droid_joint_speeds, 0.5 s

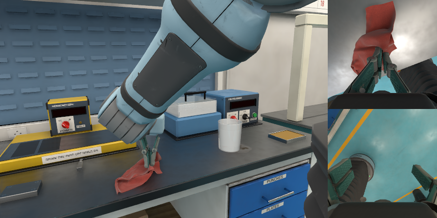R joints 68 21 46 9 -115 -16, 521 -387 200, 0 0 -100, 0 -100 0, 120. L joints 22 47 74 41 -100 4, 369 507 49, 0 5 -100, 28 -96 -5, 2. Torso joints 363. Camera -171 233 339, 90 37 -21, 37 -93 -4

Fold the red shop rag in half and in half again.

[0.00, 0.00, 0.00, 0.00, 0.00, 0.00, 0.00, 0.01, 0.04, 0.07, 0.00, -0.05, -0.08, 1.00, 0.000]
